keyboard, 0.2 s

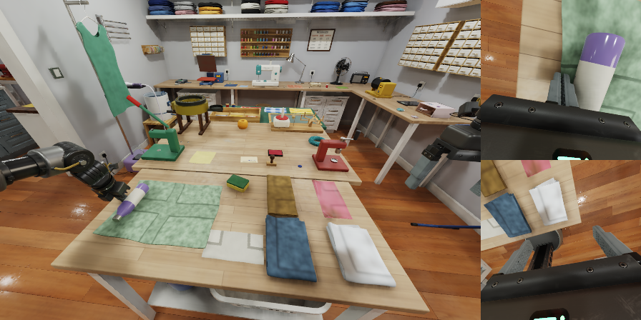R 421 237 249, 0 100 0, 99 0 -17, 110. L -497 552 491, 3 96 26, 99 0 -13, 4. Base. Camera 568, 0 57 82, 100 0 0

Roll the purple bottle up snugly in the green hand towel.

L> d2 r5 z2
